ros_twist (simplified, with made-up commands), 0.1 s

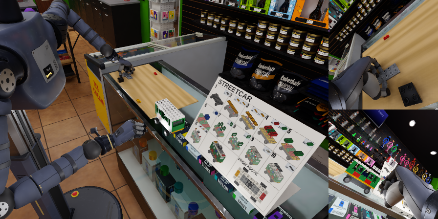R 452 -48 73, 79 36 -50, 45 21 87, 0, tips 21 44 80, 18 47 124, 6 43 74, -10 40 66, -22 39 60. L 302 588 3, 2 1 -100, -86 -52 -2, 17, tips 17 -24 105, 17 -68 107, 6 -43 72, -10 -40 64, -21 -39 58. Base. Camera 511 -748 674, 2 82 -58, 100 -3 0

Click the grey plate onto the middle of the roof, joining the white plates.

right_twist: {linear: {x: 0.000, y: 0.000, z: 0.000}, angular: {x: 0.00, y: 0.00, z: 0.00}}
right_gripper: {position: 0.000}
right_thumb: {thumb_x: 0.000, thumb_y: 0.000, thumb_z: 0.000}
right_index: {index_x: 0.000, index_y: 0.000, index_z: 0.000}
right_middle: {middle_x: 0.000, middle_y: 0.000, middle_z: 0.000}
right_ring: {ring_x: 0.000, ring_y: 0.000, ring_z: 0.000}
right_little: {little_x: 0.000, little_y: 0.000, little_z: 0.000}
left_twist: {linear: {x: -0.001, y: 0.000, z: 0.022}, angular: {x: 0.00, y: 0.00, z: 0.00}}
left_gripper: {position: 0.013}
left_thumb: {thumb_x: 0.000, thumb_y: 0.000, thumb_z: 0.000}
left_index: {index_x: 0.000, index_y: 0.000, index_z: 0.000}
left_middle: {middle_x: 0.000, middle_y: -0.001, middle_z: -0.019}
left_ring: {ring_x: 0.000, ring_y: 0.000, ring_z: -0.012}
left_little: {little_x: -0.001, little_y: -0.005, little_z: -0.010}
cmd_vel: {linear: {x: 0.000, y: 0.000}, angular: {z: 0.00}}
